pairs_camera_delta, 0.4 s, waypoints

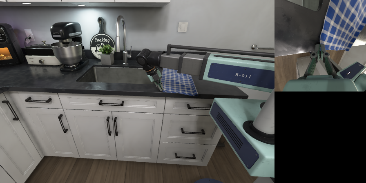R 149 -23 803, 48 70 52, 85 -52 -9, 1. Base. Camera 1314, 1 -87 -50

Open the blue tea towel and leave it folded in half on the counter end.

position x=-1 y=-1 z=-1 rotation rx=+0.0 ry=+0.0 rz=+0.1 grip=-1 | base forward=+0 left=+0 turn_left=+0.0
